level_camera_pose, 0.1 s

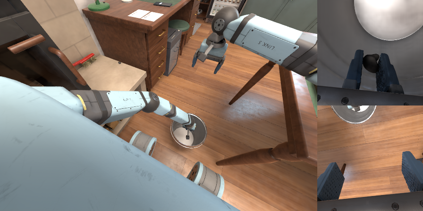R 219 318 426, 0 100 0, -88 0 47, 94. L 265 878 330, 25 97 5, -88 20 43, 24. Camera 1062, 0 84 54, 100 0 0
R555579356500600500412500547094 L566719332525597505412520543024

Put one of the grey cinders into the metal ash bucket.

L567725332525597505412521543064
